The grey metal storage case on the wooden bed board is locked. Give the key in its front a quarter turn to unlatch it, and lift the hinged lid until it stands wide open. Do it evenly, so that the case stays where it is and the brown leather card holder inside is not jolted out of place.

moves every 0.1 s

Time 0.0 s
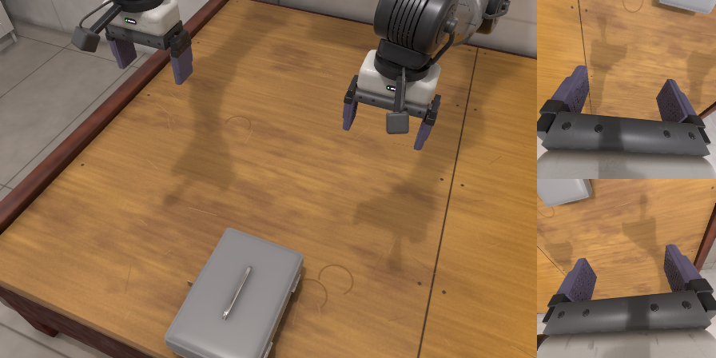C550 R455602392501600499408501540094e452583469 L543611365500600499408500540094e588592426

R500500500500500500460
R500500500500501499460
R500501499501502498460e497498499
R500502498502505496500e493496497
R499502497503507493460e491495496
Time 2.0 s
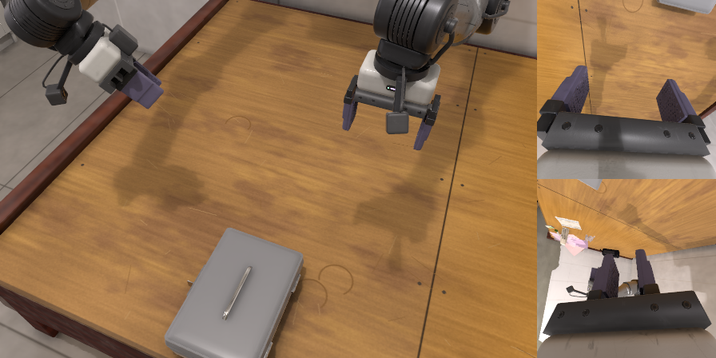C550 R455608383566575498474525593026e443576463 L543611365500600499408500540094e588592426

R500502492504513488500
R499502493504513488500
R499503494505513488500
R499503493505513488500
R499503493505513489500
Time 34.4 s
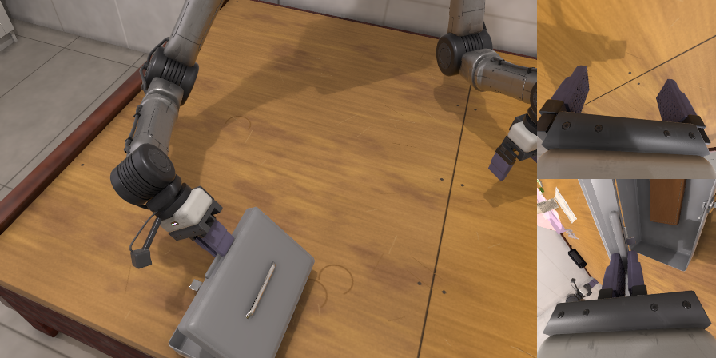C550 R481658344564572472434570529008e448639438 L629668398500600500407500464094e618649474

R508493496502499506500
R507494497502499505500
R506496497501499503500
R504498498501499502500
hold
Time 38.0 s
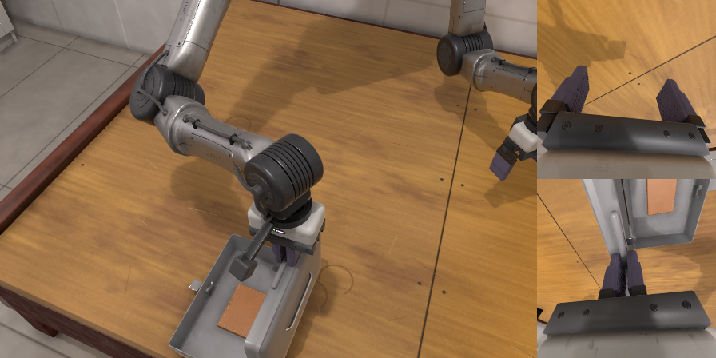C550 R508644333508600496409509540008e456621396 L629668398500600499407500463094e618649474

hold
R501500501
R502500500501499501500e499495496
R503500500501499502500e499493493
R504499499502499503500e500492492
R504499499502499503500e503493492
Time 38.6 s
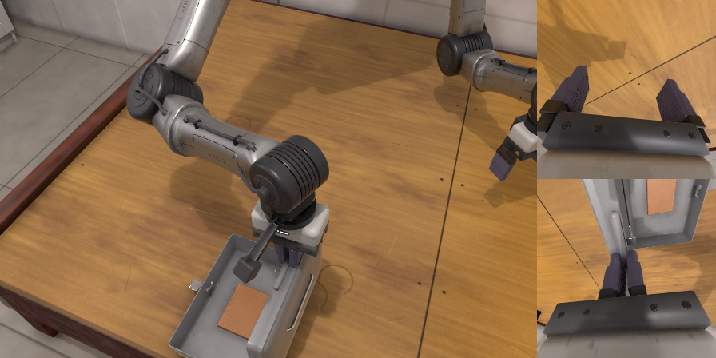C550 R509644332505600498409506540008e456619394 L629668398500600500407500463094e618649474

R505500499502499503500e504494492
R499500501500500500500e499502502
hold
R497500502
hold
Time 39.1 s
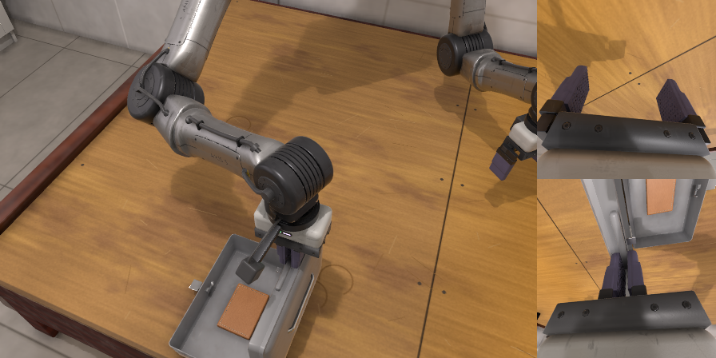C550 R509644332505600498409505540008e456619393 L629668398500600500407500463094e618649473

hold
hold
R500500501501499501500
Re499496497
R502500500501499502500e499493495
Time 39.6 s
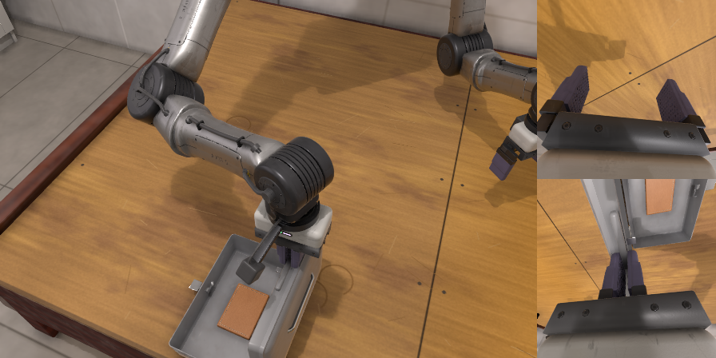C550 R509644332504600499408504540008e456618393 L629668398500600500407500463094e618649473

R504500499501499503500e500492493
R505500499501499503500e503493492
R505500499502499503500e504494492
R505500499502499503500e504494492
R505500499502499504500e505494492
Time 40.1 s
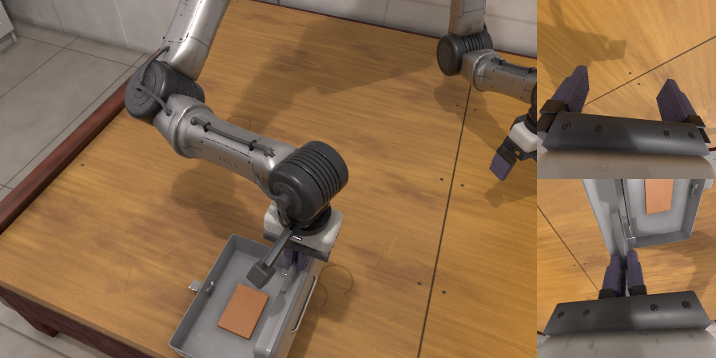C550 R511644331499600501408499540008e457615389 L629668398500600500407500463094e618649474

R505500500501499504500e505495493
R505500500501499503500e505495494
R505500499502499503500e505495494
R505501499502499503500e506495493
R505501499502499503500e506495493
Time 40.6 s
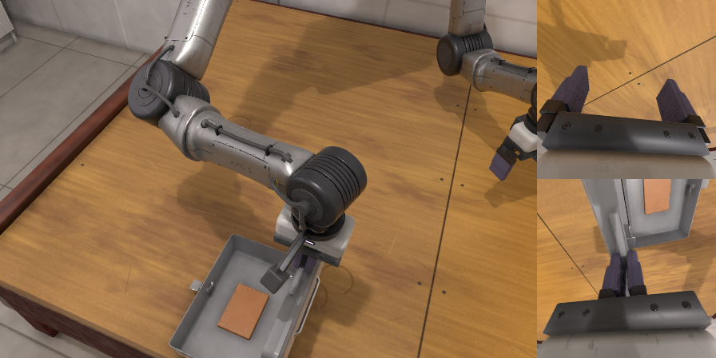C550 R514644330493600503409493540008e460612386 L629668398500600500407500463094e618649474

R504501499502499503500e506495493
R505501499502499503500e507495493
R505501498502499503500e507495493
R505502498502499503500e507494493
R504502498501499503500e506494494
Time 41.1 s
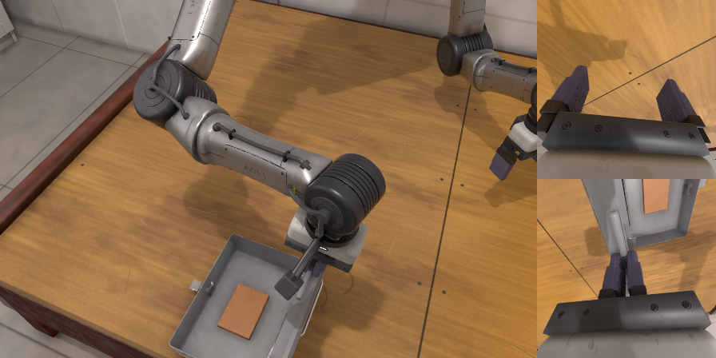C550 R517645329488599506409487539008e464609382 L629668398500600500407500463094e618649473

R503501499501499503500e504494495
R501501500e502494495
R500501500e500495497
hold
hold
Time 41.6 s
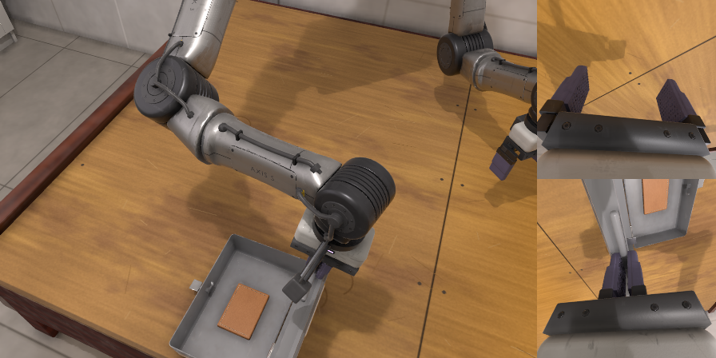C550 R518645328485599506409484539008e465607380 L629668398500600500407500463094e618649474

hold
R500501501501499501522
Re500495496
R501501501501499501500
R501501501501500502500e501493495
R503501500501500502500e503493495
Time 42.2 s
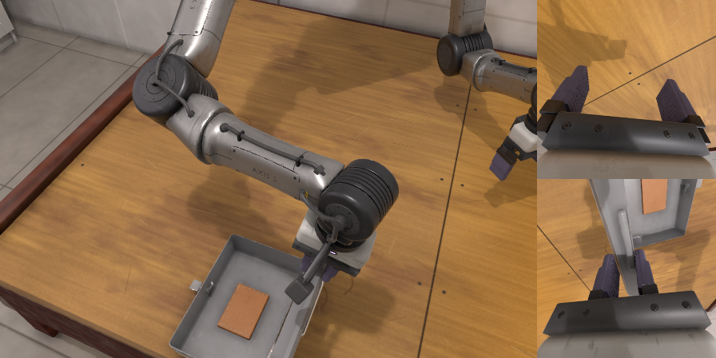C550 R518645329483598507410482539029e465605379 L629668398500600500407500464094e618649473

R503501499501500502500e504493494
R504500498501500502500e505493494
R503500498501500502500e504493495
R503500498501500502500e505493495
R503502499501500502500e505494495
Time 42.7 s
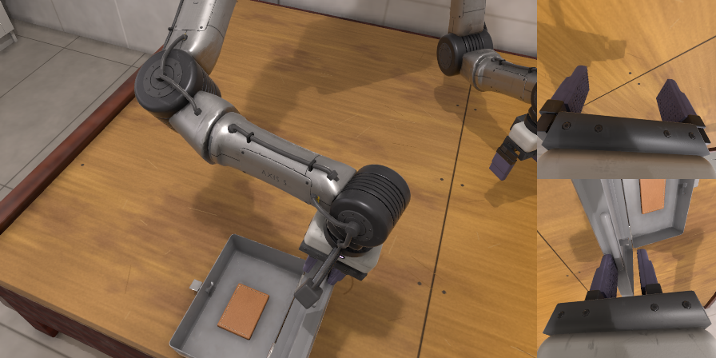C550 R520646328479597509411477539030e467601376 L629668398500600500407500463094e618649473

R504501499501500502500e506494495
R503501499501500503500e506495495
R503500498e506496496
R502500498501500502500
R501500499
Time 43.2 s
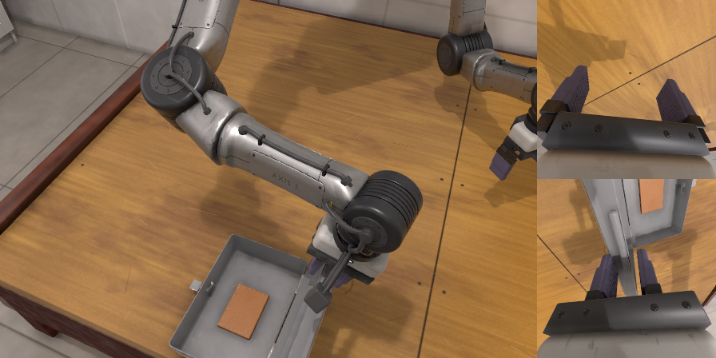C550 R522646327475596511412473538030e470599374 L629668398500600500407500463094e618649474

R501501500
hold
hold
hold
R502496499500500500540
R503493499500500500540e500492496
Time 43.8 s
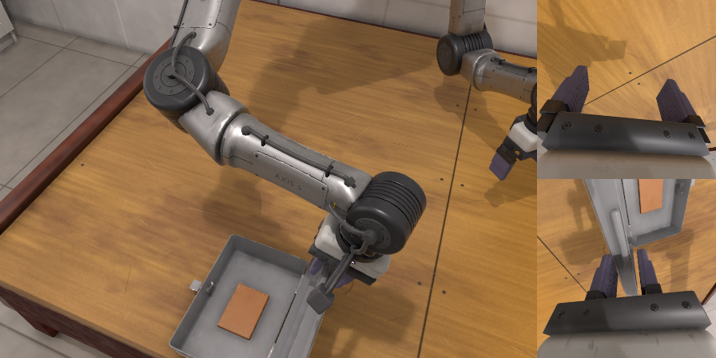C550 R522645327475596511412473538030e471599374 L629668398500600500407500463094e618649474

R504489499500500499540e498486494
R504486500499500499540
R504482501499500498540e496488496
R505482503499500497540e494486496
R506482506498500496540e492488498
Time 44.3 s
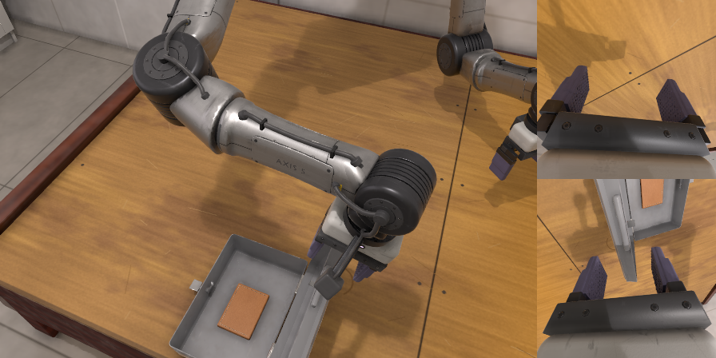C550 R525637328478597509411476538066e469592371 L629668398500600500407500463094e618649473

R507483508498500495532
R506483509498500494500
R506484510497500493500
R506486510497499493500
R505488510497499493500
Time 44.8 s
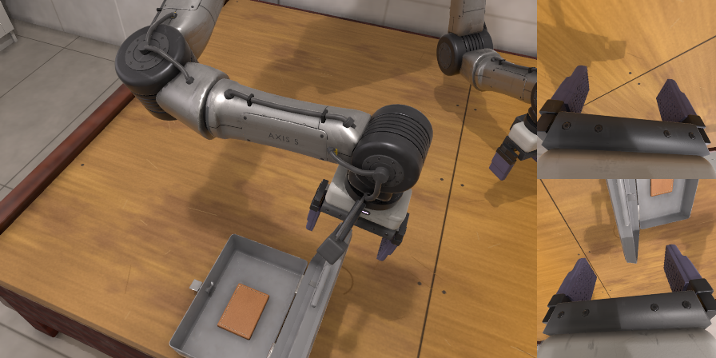C550 R528629333490599504408489538094e464590372 L629668398500600500407500463094e618649474

R504490509498500494500
R504492508498500495500
R503495506499500496500
R501496505499500497500
R500498503
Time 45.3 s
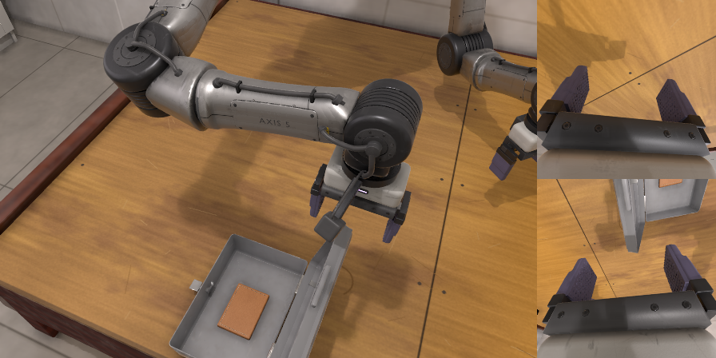C550 R529625336497600501408497539094e460590374 L629668398500600500407500463094e618649474

hold
hold
hold
hold
hold
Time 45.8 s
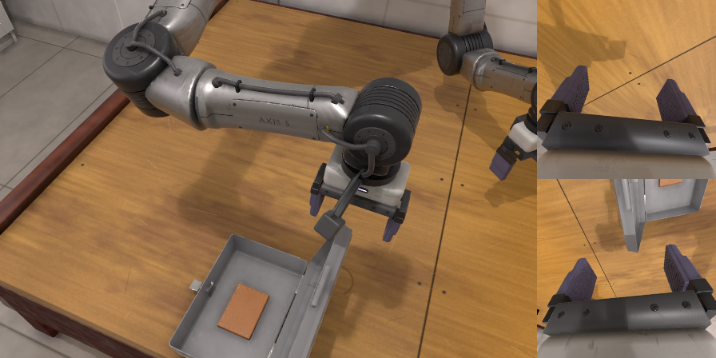C550 R529625336497600501408497539094e459590374 L629668398500600500407500463094e618649474

hold
hold
hold
hold
hold
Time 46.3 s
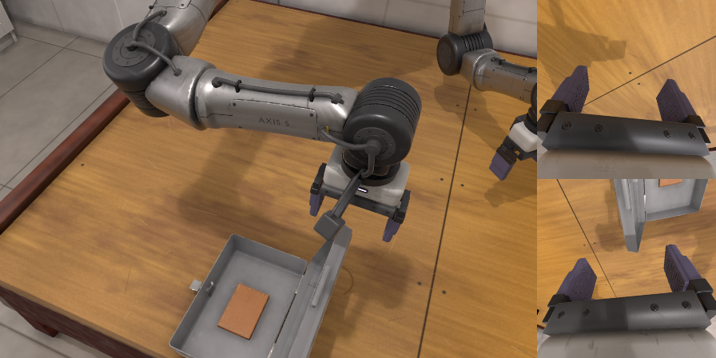C550 R529625336497600501408497539094e459590374 L629668398500600500407500463094e618649474

done
